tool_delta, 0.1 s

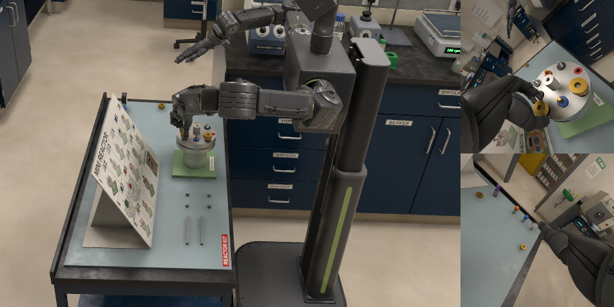R -41 938 1904, 0 100 1, -100 0 -5, 25, tips 46 87 62, 23 120 82, 4 128 87, -15 122 82, -33 103 72. L -68 979 1494, 0 100 -2, 19 -2 -98, 31, tips 13 -18 104, 20 -61 106, 6 -62 105, -8 -34 56, -17 -33 50. Base. Camera 1146, 5 57 82, 100 -8 0

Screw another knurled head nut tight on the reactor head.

R499500500500500500499t500500500i500500500m500500499r500500500l500499500 L501500498502501476499t500500500i500500500m500500500r500500500l500500500 B500500500
